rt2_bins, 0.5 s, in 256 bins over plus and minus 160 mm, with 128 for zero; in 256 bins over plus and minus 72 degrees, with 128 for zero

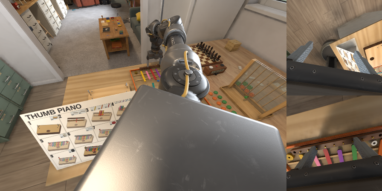R 313 -817 826, 1 1 -100, -77 -64 -1, 99. L 624 108 1170, 0 0 -100, 0 -100 0, 110. Head -66 52. Camera 81 -70 1391, 25 -56 -79, -91 -41 0

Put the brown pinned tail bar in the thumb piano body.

0 129 129 140 128 128 127 49 128 128 128 128 128 128 0 128 128
